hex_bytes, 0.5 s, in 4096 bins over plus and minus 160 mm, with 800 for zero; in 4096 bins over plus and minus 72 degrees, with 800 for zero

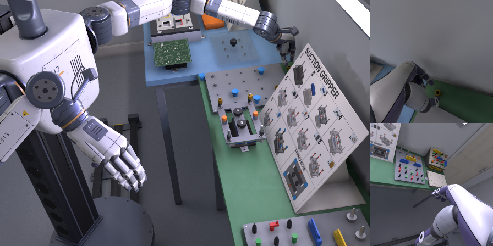R -203 626 605, 0 100 0, 89 0 -45, 96, tips 15 -12 123, 21 106 124, 4 106 125, -13 107 122, -28 104 102. L 315 895 1390, 13 99 -11, -64 0 -77, 15, tips 15 -26 125, 15 -68 126, 6 -43 74, -10 -40 66, -21 -39 60. Base. Camera 1754, -6 64 76, 100 10 0

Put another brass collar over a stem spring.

8008008008008008000008008008008008008008008008008008008008008008007E180694F80B80580FD7B800800800800800800800800800800800800800800800800800800
